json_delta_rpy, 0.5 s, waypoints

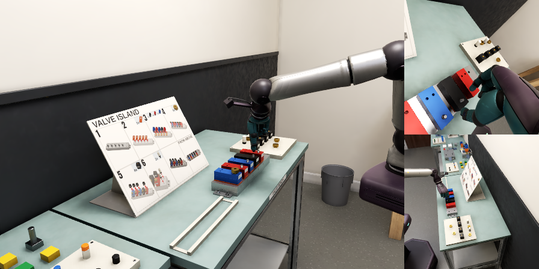R 429 360 113, 0 1 -100, 75 -67 0, 23, tips 15 21 124, 15 73 125, 7 44 74, -10 40 66, -22 39 59. Base. Camera -296 1109 472, 77 -56 -29, -60 -80 -3

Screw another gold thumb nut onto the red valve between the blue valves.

{"arm": {"position": {"x": 80.3, "y": -191.8, "z": -12.9}, "rotation": {"roll": -0.2, "pitch": -0.1, "yaw": 3.9}, "thumb": {"thumb_x": 0.2, "thumb_y": -0.1, "thumb_z": 0.0}, "index": {"index_x": -0.9, "index_y": -0.2, "index_z": 0.0}, "middle": {"middle_x": 0.0, "middle_y": 0.1, "middle_z": 0.0}, "ring": {"ring_x": 0.0, "ring_y": 0.0, "ring_z": 0.1}, "little": {"little_x": 0.2, "little_y": 0.0, "little_z": 0.0}}}
